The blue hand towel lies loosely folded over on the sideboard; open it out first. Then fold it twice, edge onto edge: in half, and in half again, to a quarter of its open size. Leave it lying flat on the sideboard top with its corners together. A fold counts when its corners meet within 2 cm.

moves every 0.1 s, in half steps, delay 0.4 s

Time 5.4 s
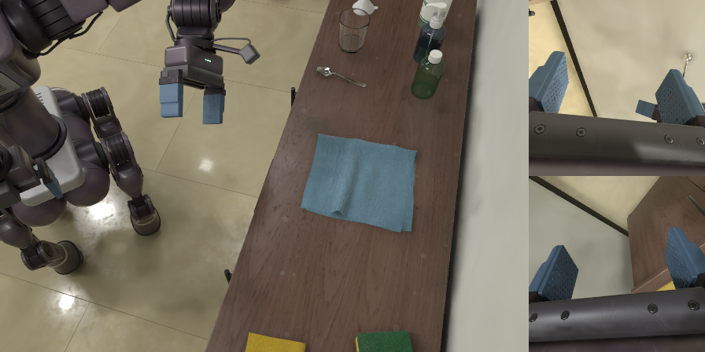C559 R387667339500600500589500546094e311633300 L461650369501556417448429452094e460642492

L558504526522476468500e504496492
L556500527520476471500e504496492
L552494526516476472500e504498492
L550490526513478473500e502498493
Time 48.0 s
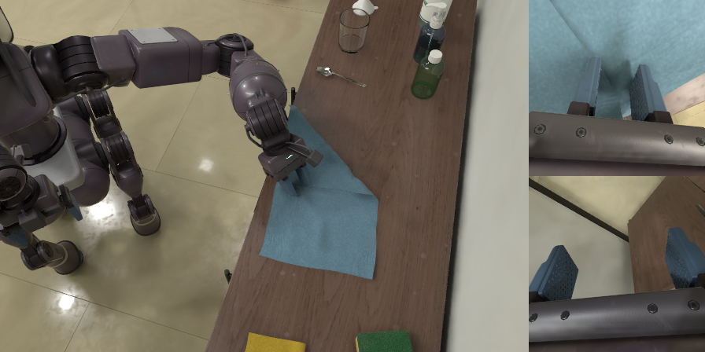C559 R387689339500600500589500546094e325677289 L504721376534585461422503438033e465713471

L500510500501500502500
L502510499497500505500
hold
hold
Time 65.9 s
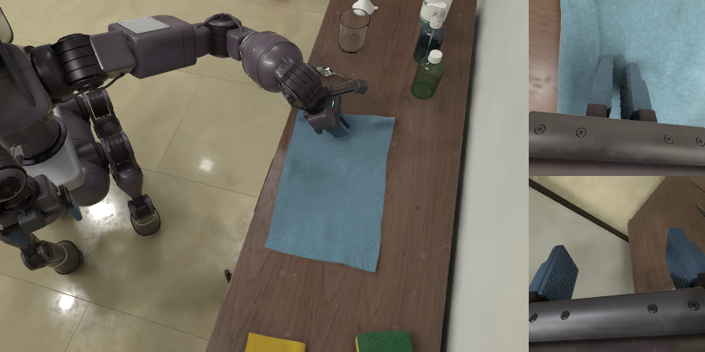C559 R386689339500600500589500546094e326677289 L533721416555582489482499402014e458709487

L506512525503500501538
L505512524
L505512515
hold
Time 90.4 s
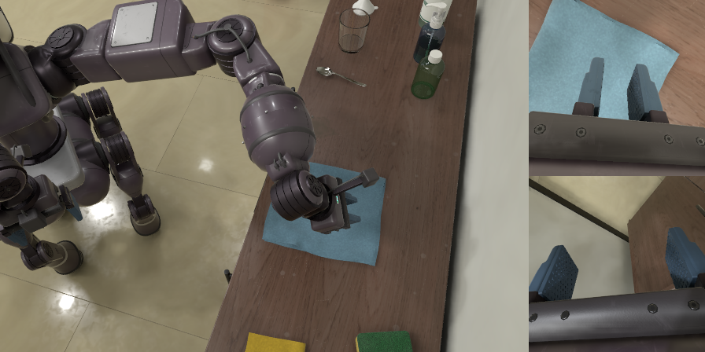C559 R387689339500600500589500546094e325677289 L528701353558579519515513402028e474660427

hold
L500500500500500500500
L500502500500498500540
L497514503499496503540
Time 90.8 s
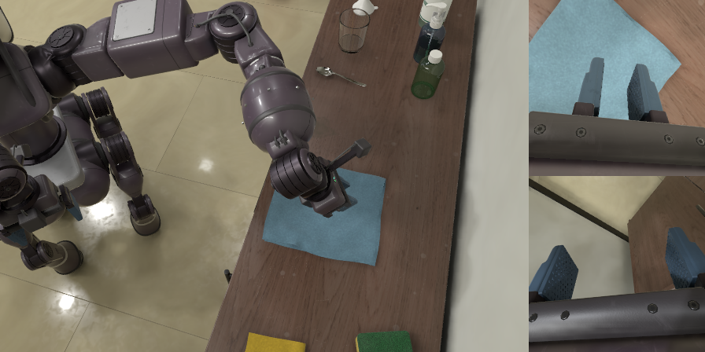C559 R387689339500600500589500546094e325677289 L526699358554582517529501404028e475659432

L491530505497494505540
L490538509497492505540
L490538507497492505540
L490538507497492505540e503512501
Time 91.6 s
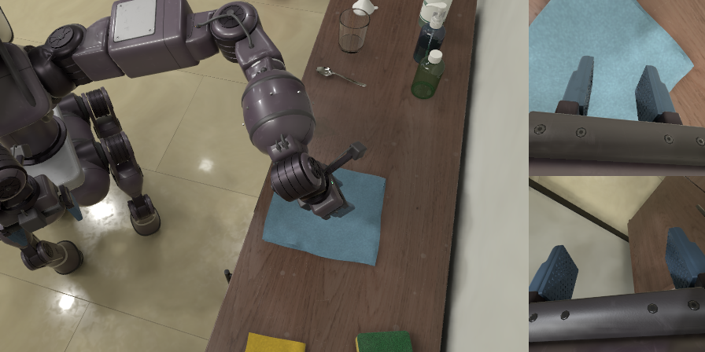C559 R387689339500600500589500546094e325677289 L524706359549585519535500407061e475660432

L494536506499494504500
L495530504499496503500
L496522501
L498520501
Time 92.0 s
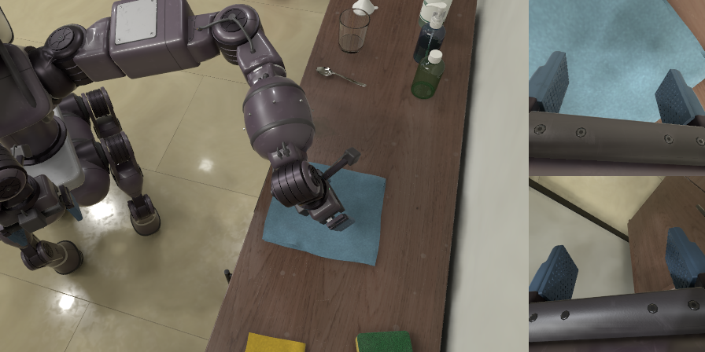C559 R387689339500600500589500546094e326677289 L522714361545587520542499409093e475662432

L500520500
L502514499
hold
hold
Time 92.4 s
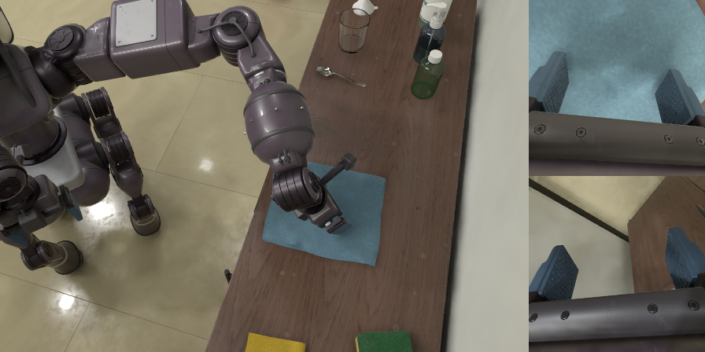C559 R387689339500600500589500546094e326677289 L521720361543588521544500410093e475663432

L504506505503516501500
L507506508503532501500
L507508510501538502500
L505508511501540502500
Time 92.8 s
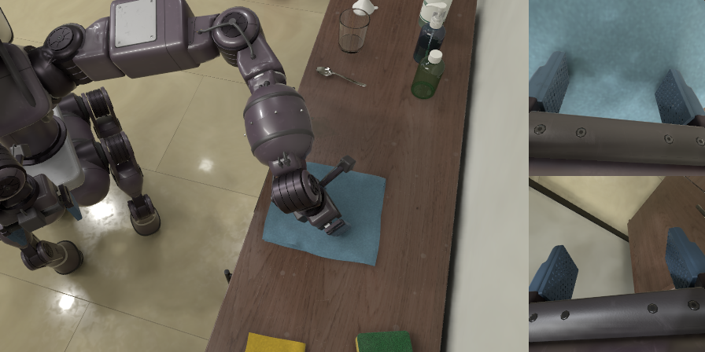C559 R386689339500600500589500546094e326677289 L521721361543588520544499410093e475663432

L505508511503540501500
L506508513502540499500
L505508511502540499500
L505508511503540501500
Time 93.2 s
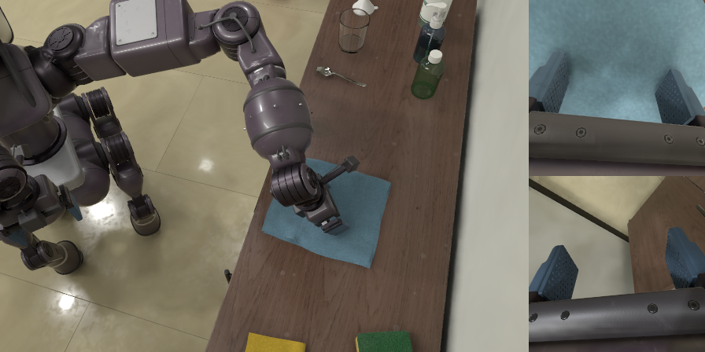C559 R386689339500600500589500546094e326677289 L522721362546588511525498403093e475662438

L505508511503540501500
L505508511503540501500
L506510513503540501500
L505510511503540501500
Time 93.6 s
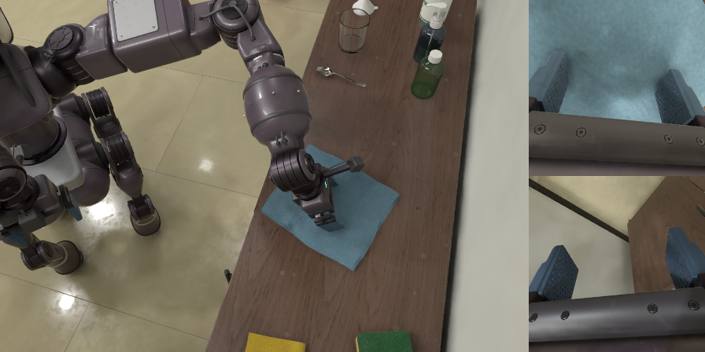C559 R386689339500600500589500546094e326677289 L523721364549587499501498400093e475661444

L504510513503540501500
L504510511503540501500
L504510513502540499500
L504510511502540499500
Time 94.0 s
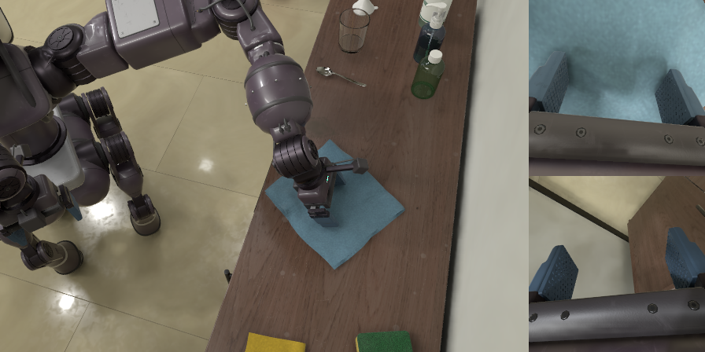C559 R386689339500600500589500546094e326677289 L524721366546588484470498404093e474660452

L502510514503540501500
L502510512503540501500
L504510513502540499500e492490515
L504510511502540499500e495492512
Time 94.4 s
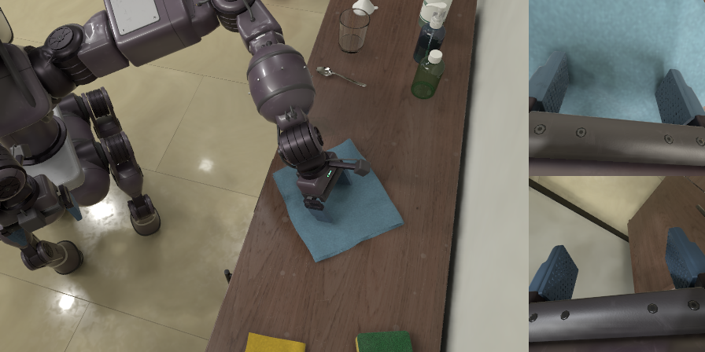C559 R386689339500600500589500546094e326677289 L524721367540587472446499416093e473660457

L502510514503540501500
L502510514503540501500
L502506514502538499500
L501500510500534500500
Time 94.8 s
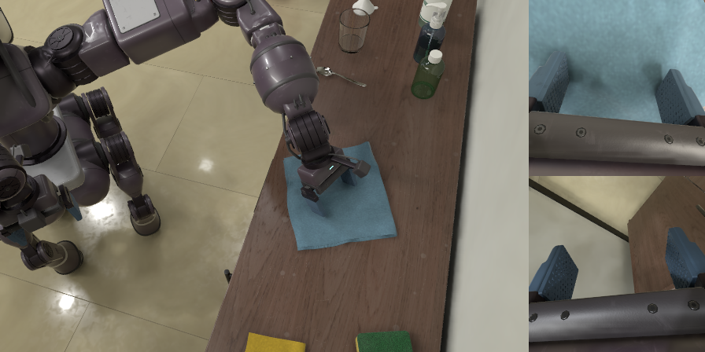C559 R386689339500600500589500546094e326677289 L524721369532587464427499432093e472659460

L500480506500522500500
L500460506501506497500
L496454514499488496500
L493468525496474495500
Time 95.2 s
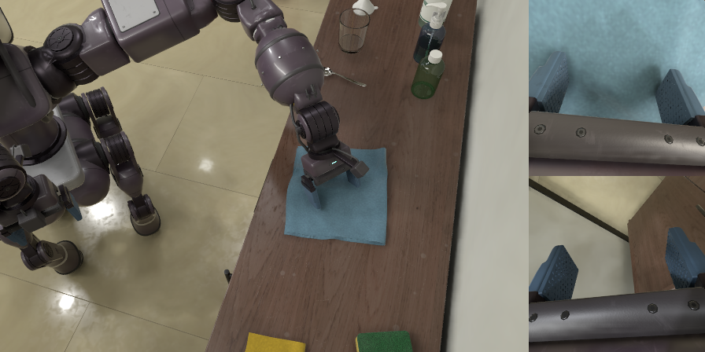C559 R386689339500600500589500546094e326677289 L524721371522588457411499454093e471659463

L492480534494466494500
L488482537494464494500
L489480539496462493500
L489480539496462493500
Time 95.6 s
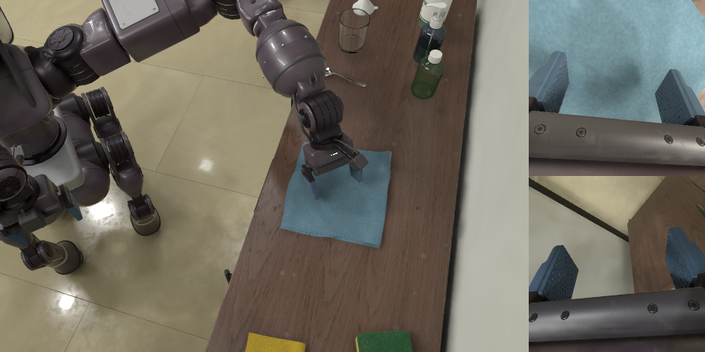C559 R387689339500600500589500546094e326677289 L524715373521587456409501459093e470659466

L488480537494462494500e481486533
L489482539494462494500
L489482539496462493500
L489482539496462493500
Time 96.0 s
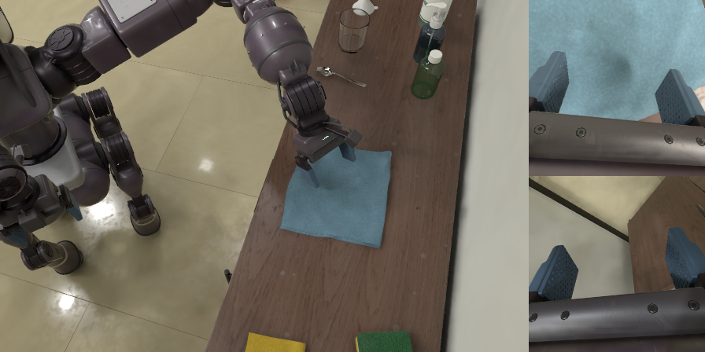C559 R387689339500600500589500546094e326677289 L522710382537584461425503434093e466657477

L487482540494464494500
L488480541494462494500
L488480541494462495500e485492519
L488482535496466495500
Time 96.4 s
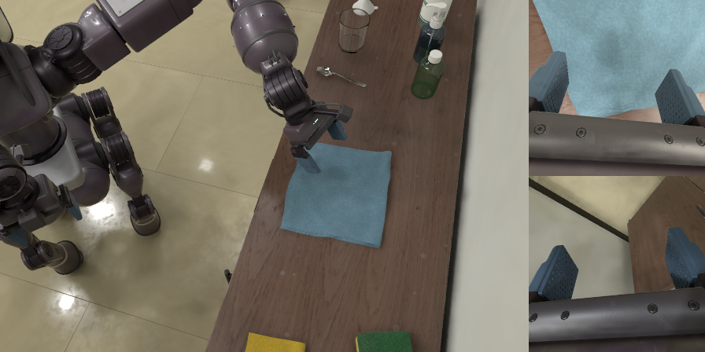C559 R387689339500600500589500546094e325677289 L519706390551581469445503417093e462655483

L493490523499478496500
hold
L501500502500498500500
hold
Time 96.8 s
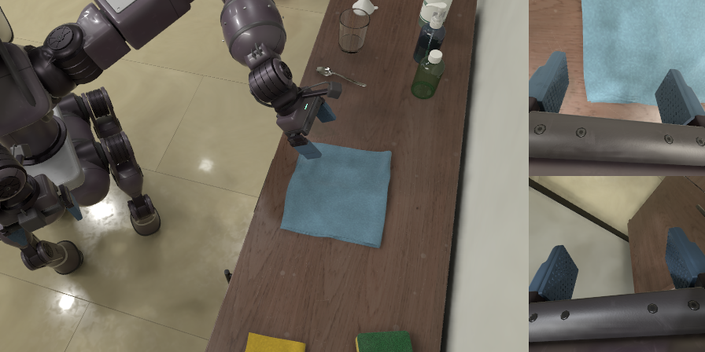C559 R387689339500600500589500546094e326677289 L517702398560577481469500405093e459654488

L500502500500500500460
L499516498499500498460
L501532497498498494460
L499538498498496494500e506514498
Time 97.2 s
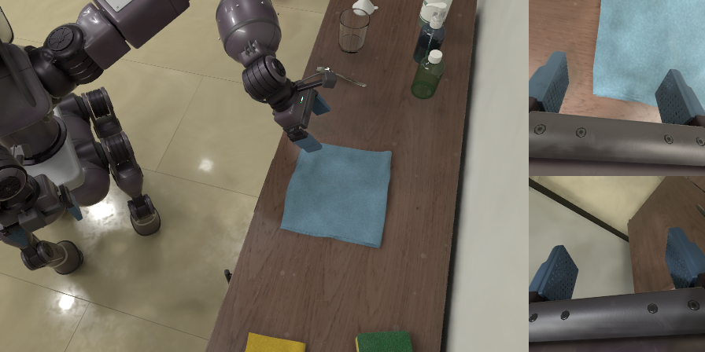C559 R387689339500600500589500546094e326677289 L516701401563576485476500403093e459654488

L499538498498496494466e508522498
L500538500498498492500
L502538499498498492500
L500538500498496492500
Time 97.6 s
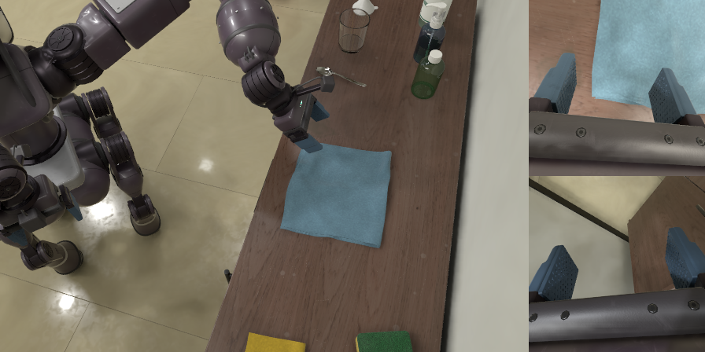C559 R387689339500600500589500546094e326677289 L516706400565575485477500403064e459655488

L499536498498496494500
L500532500
L500526500
L500522500
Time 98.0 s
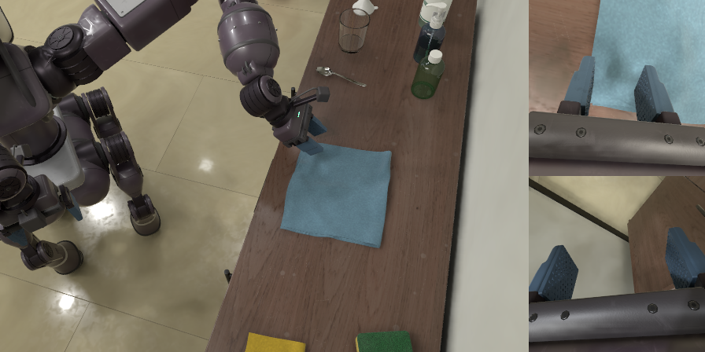C559 R387689339500600500589500546094e325677289 L516714400569571485480499402044e461658487

L500520500
L500514500
hold
hold
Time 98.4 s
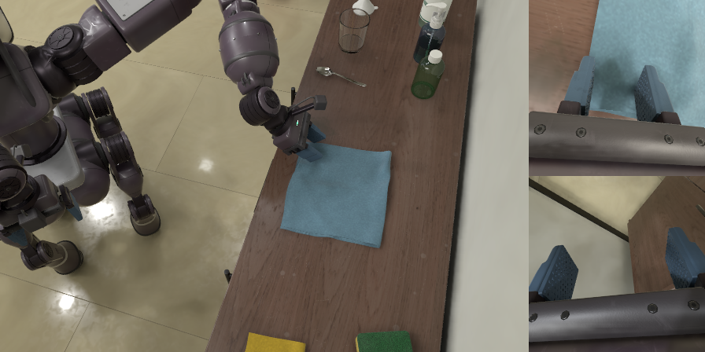C559 R387689339500600500589500546094e325677289 L516719400570570485480499402044e462659485

L501508502502500499497
hold
L501508502501500502500
hold
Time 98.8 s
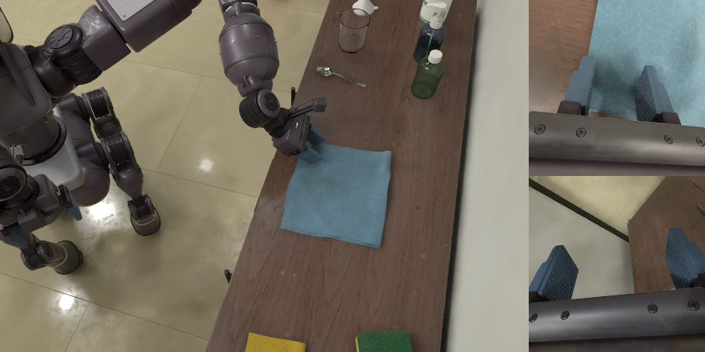C559 R386689339500600500589500546094e325677289 L516720400570569485480499402044e462659485

hold
L500508500503500501497
hold
L501508502500500500497
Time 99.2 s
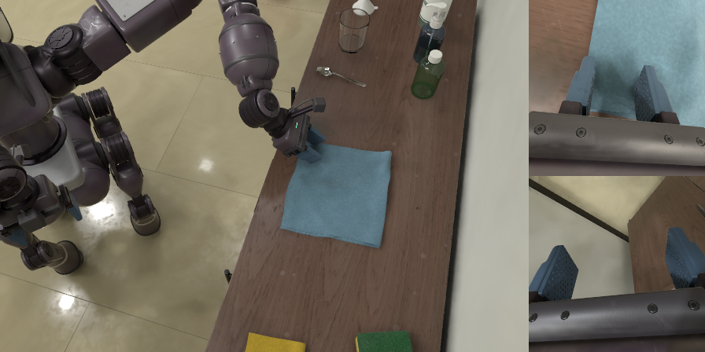C559 R386689339500600500589500546094e325677289 L516720400570569485480499402042e462659485

hold
L501508502501500502497
hold
L501508502501500502497
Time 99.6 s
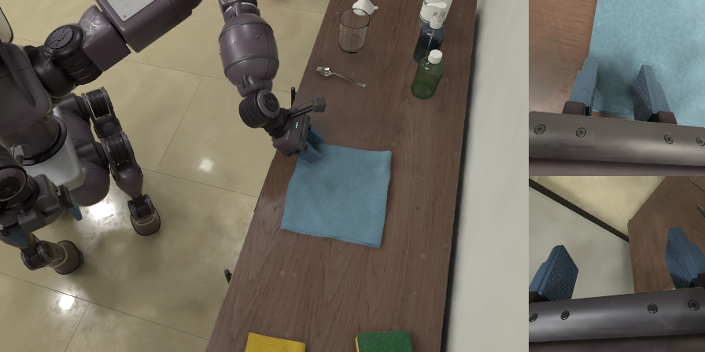C559 R386689339500600500589500546094e325677289 L516720400571569485480499402037e462659485

hold
L501508502503500501497
hold
L502508499501500502497
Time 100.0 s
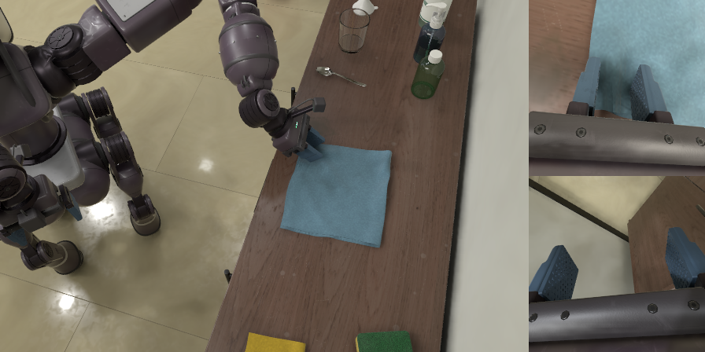C559 R386689339500600500589500546094e325677289 L516720400571569485480499402032e462659485

hold
L501508502500500500497
hold
L501508502501500502497
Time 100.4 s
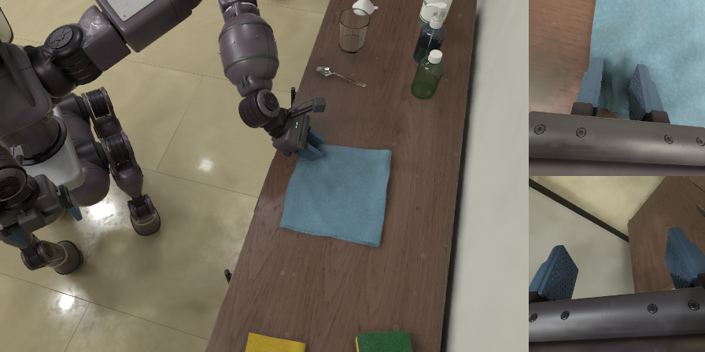C559 R386689339500600500589500546094e325677289 L516720400570569485480499402027e462659485

hold
L502508499501500502497
hold
L502508499500500500497
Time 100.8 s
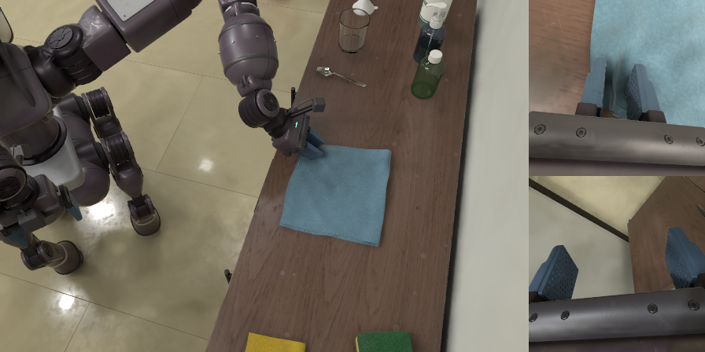C559 R386689339500600500589500546094e325677289 L516720400571569485480499402023e462659485

hold
L501508502501500502497
hold
L502508499501500502497
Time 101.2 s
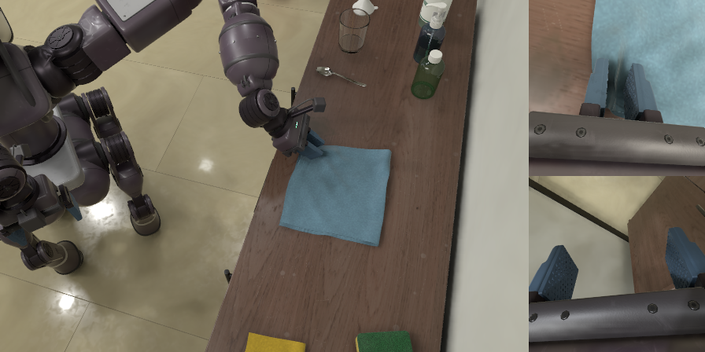C559 R386689339500600500589500546094e325677289 L516720400571569485480499402018e462660485

hold
L500508500500500500497
hold
L500508500501500502497
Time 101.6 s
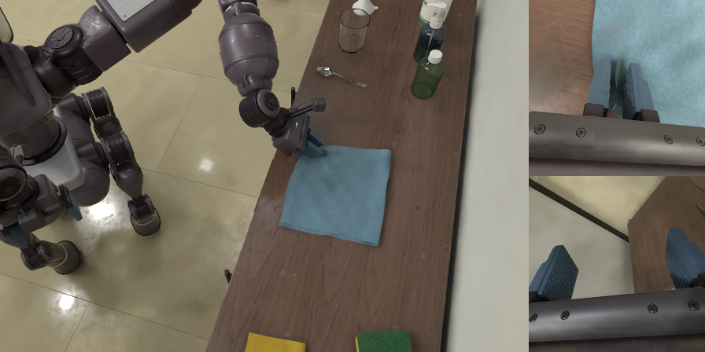C559 R386689339500600500589500546094e325677289 L516720400570569485480499402015e462660485

hold
L502508499501500502497
hold
hold
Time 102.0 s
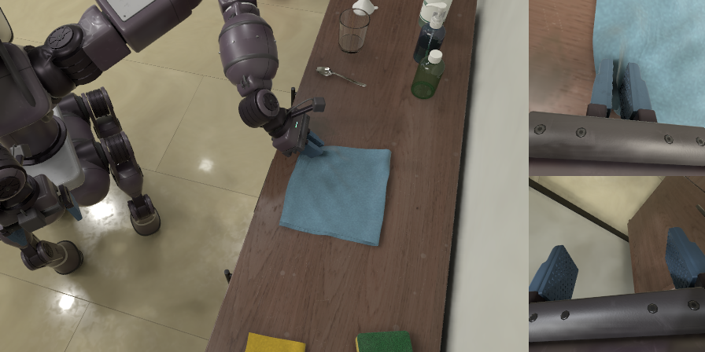C559 R386689339500600500589500546094e325677289 L516720400571569485480499402011e462660485

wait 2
L500494492502500499497
L498478486e503492491
L498464480
L495462483
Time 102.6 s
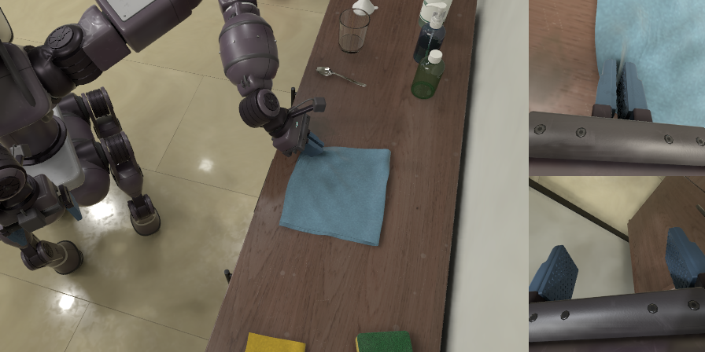C559 R386689339500600500589500546094e325677289 L516720400570570485481499402007e462660485

L496476489
L501492496
hold
L500500500
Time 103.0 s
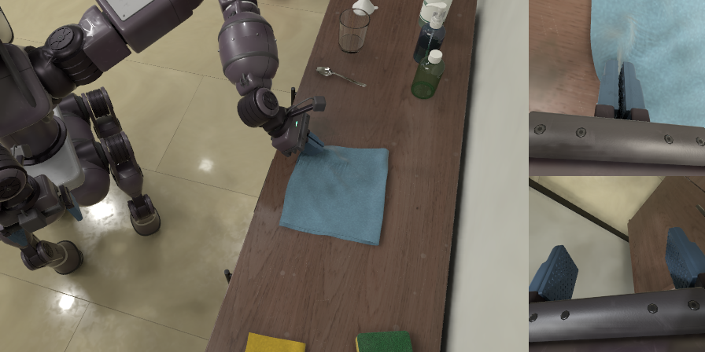C559 R386689339500600500589500546094e326677289 L516714397571569486481500402003e463659484

hold
L499500498504500501500
L497496490516500499500
L494490481528500496500
L495486476536502493500
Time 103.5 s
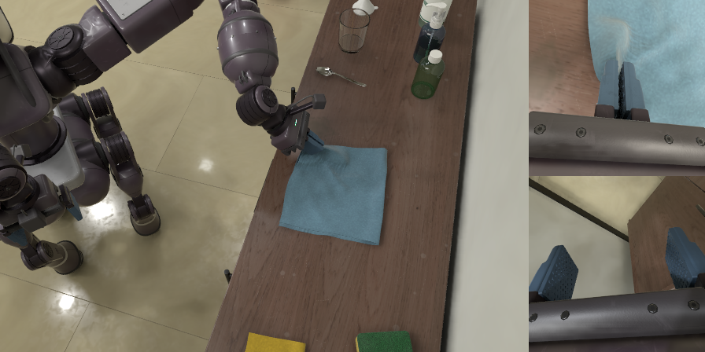C559 R387689339500600500589500546094e326677289 L516713396571569486481500402003e463659484

L495486476537502493500
L495486476538500495500
L492484475538500495500
L494484473536500495500
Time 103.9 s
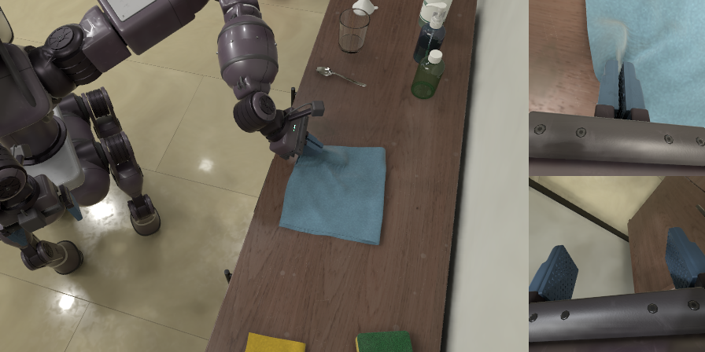C559 R387689339500600500589500546094e326677289 L515711393572569497480517403003e466658477

L493486471536500495500
L491488465539502496500
L490490459539502496500
L489494457537504499500
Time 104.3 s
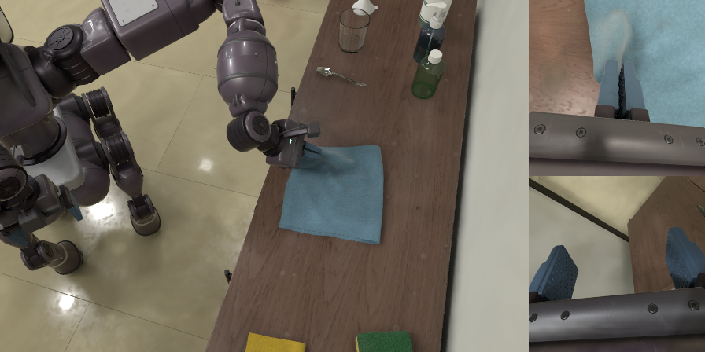C559 R387689339500600500589500546094e326677289 L513708388575564514481542411003e471658465

L489500457536504501500
L490504459536504501500
L489508457536504501500
L491514457537506503500
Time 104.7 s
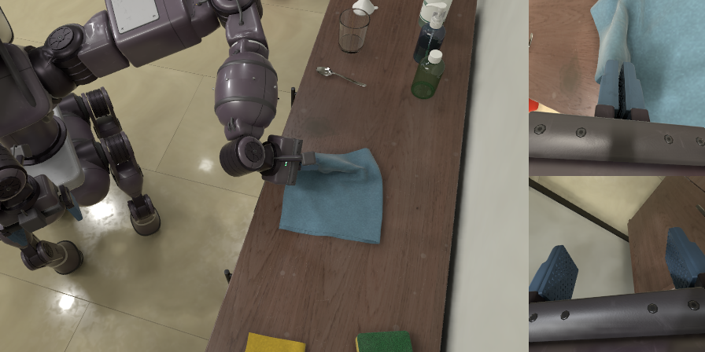C559 R387689339500600500589500546094e326677289 L511706380577557529480565426003e474660451

L490520455535506506500
L488528455533506511500
L489534457529506514500e495504435
L491538465520504517500
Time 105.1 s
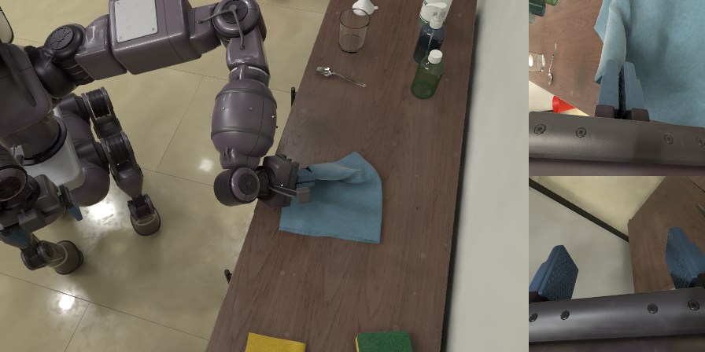C559 R387689339500600500589500546094e326677289 L509707373577550540478579443003e475661440

L494536473508502519500
L495526485502502514500
hold
hold
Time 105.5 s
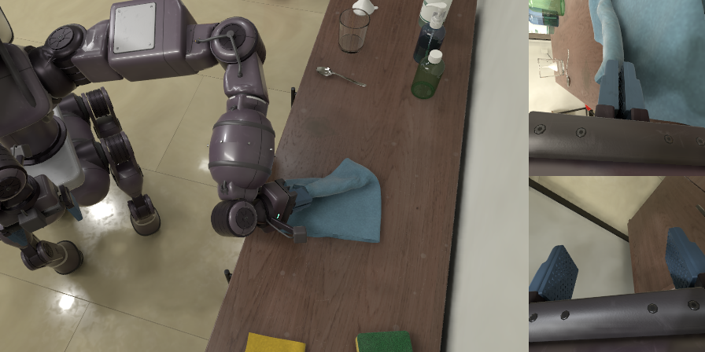C559 R387689339500600500589500546094e326677289 L507714363575546547468588465003e474663422

hold
L498500494
L495500491
L494500487
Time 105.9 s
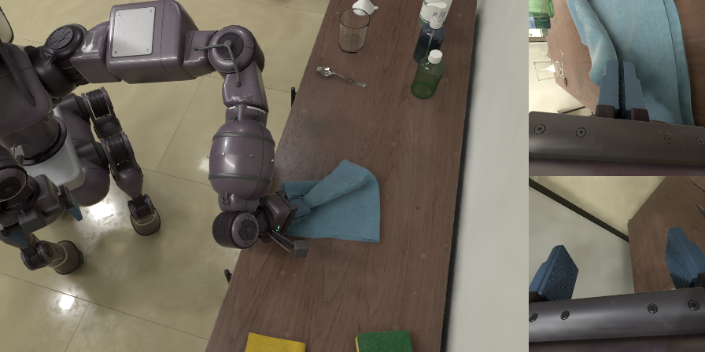C559 R387689339500600500589500546094e325677289 L506718361572550547462586466003e474664420

L494500487
L493500485e495492485
L494500487e495490485
L496498487
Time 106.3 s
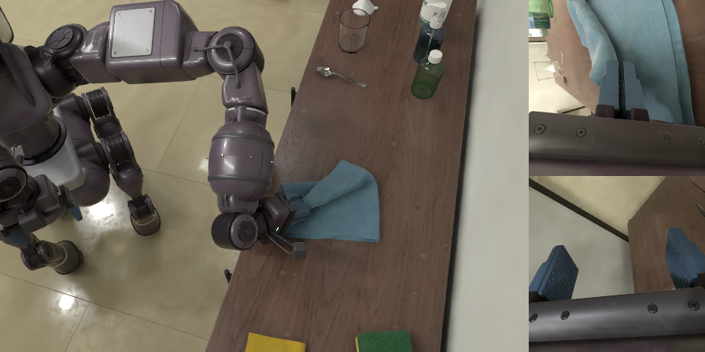C559 R387689339500600500589500546094e326677289 L506718360572550547462586466003e474664419

L496500487
hold
hold
hold
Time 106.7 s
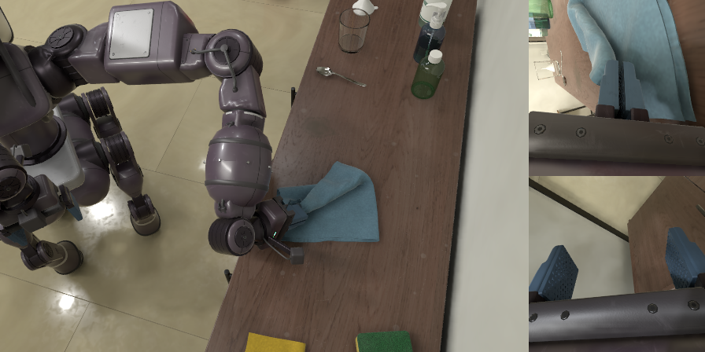C559 R387689339500600500589500546094e326677289 L505718357572550547462586466003e473663415

hold
L499490511492496500500
L498480520482494501500
L498474526477492501500
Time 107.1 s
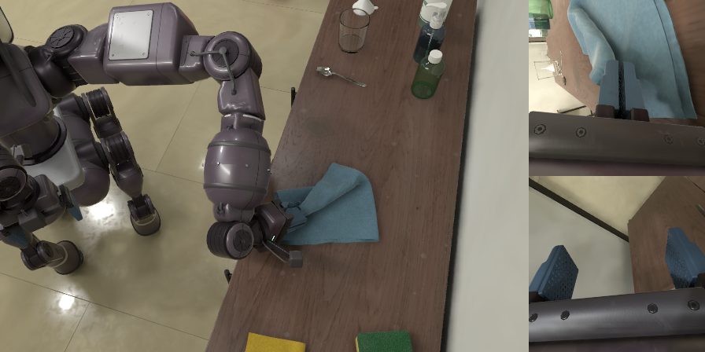C559 R387689339500600500589500546094e326677289 L504718356572551547462586466003e473663414

L497474524477492501500
L499476525477494501500
L498478528475494501500
L496478528475492501500
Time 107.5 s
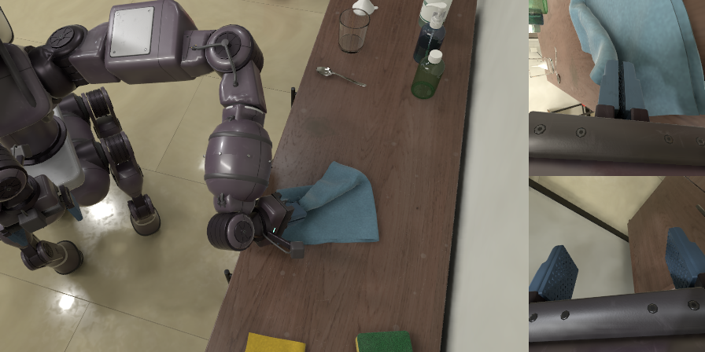C559 R387689339500600500589500546094e326677289 L504714359570556544463582456003e474661420

L496480526473492502500
L498480526474494504500
L498478526476494503500
L496472520478494503500
